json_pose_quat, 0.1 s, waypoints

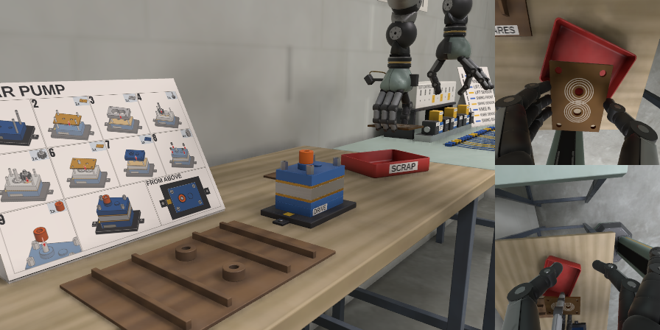R 395 -296 222, 0 0 -100, -100 0 0, 46, tips 0 -32 145, 23 102 129, 0 31 147, -23 102 129. L 462 -84 137, 0 0 -100, -10 -100 0, 78, tips 0 49 145, 23 -46 146, 0 -46 146, -23 -46 146. Base. Camera -30 1085 287, 64 -73 -21, -75 -66 -1
{"right": {"position": [0.395, -0.296, 0.222], "rotation": [0.001, -0.706, 0.708, 0.002], "gripper": 0.046, "thumb": [0.000, -0.032, 0.145], "index": [0.023, 0.102, 0.129], "middle": [0.000, 0.031, 0.147], "ring": [-0.023, 0.102, 0.129]}, "left": {"position": [0.462, -0.084, 0.137], "rotation": [0.002, -0.999, 0.048, 0.000], "gripper": 0.078, "thumb": [0.000, 0.049, 0.145], "index": [0.023, -0.046, 0.146], "middle": [0.000, -0.046, 0.146], "ring": [-0.023, -0.046, 0.146]}, "base": [0.000, 0.000, 0.000]}

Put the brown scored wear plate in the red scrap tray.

{"right": {"rotation": [0.004, -0.702, 0.712, 0.004], "gripper": 0.047, "index": [0.023, 0.101, 0.130]}, "left": {"position": [0.483, -0.095, 0.129], "rotation": [-0.001, -0.989, 0.147, -0.001], "gripper": 0.063, "thumb": [0.000, 0.017, 0.139], "index": [0.023, -0.028, 0.145], "middle": [0.000, -0.027, 0.145], "ring": [-0.023, -0.027, 0.145]}, "base": [0.000, -0.001, 0.000]}
